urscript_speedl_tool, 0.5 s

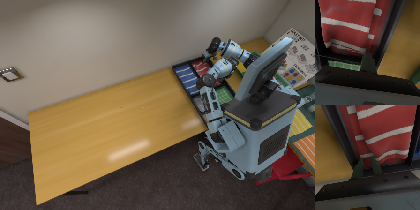R 475 1081 1016, -3 100 7, -91 0 -41, 24. L 574 1081 809, 0 100 -1, 91 0 40, 0. Base. Camera 1943, 4 89 46, 100 -4 0

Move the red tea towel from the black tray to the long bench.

speedl(in_tool([-0.001, -0.007, 0.024, 0.00, 0.06, 0.00]), a=5) # right
rq_move(207) # right
speedl(in_tool([0.002, 0.007, 0.022, 0.00, 0.02, 0.00]), a=5) # left
rq_move(255) # left
set_base([0.000, 0.000, 0.000])
